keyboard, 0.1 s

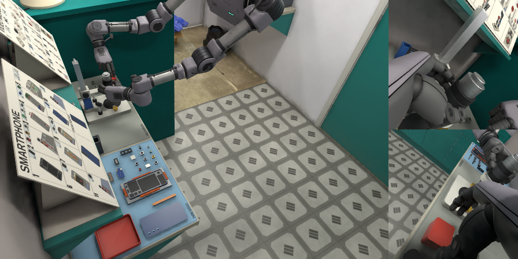R -421 916 1263, 0 100 0, 48 0 -88, 69, tips 15 5 124, 24 89 126, 5 89 125, -11 40 66, -27 38 60. L -378 849 1074, -47 23 85, 88 2 48, 37, tips 15 -22 124, 23 -74 125, 5 -74 125, -12 -43 56, -28 -40 51. Base. Camera 1857, 4 73 68, 100 -5 0

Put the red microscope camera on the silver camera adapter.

R> f3 L> x15
